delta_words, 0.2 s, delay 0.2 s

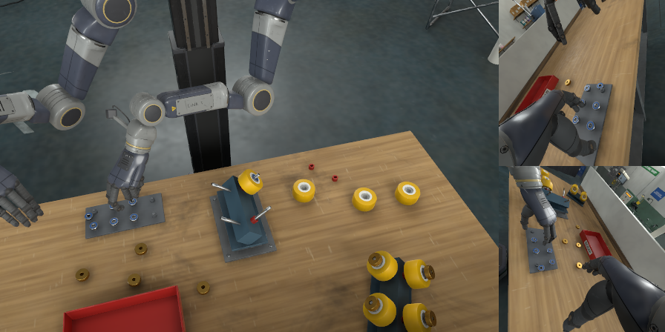R -515 717 506, 0 100 0, 86 0 -51, 96, tips 15 -12 123, 21 106 124, 4 106 125, -13 107 122, -28 104 102. L -310 815 604, -1 100 0, 51 1 86, 68, tips 15 -7 125, 23 -91 126, 6 -89 125, -10 -41 66, -22 -39 60. Base. Camera 870, 0 76 65, 100 0 0

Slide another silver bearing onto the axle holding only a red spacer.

R right 0 L down 17 close 26t500490500i500518500m500513500r500500500l500500500 B500500500
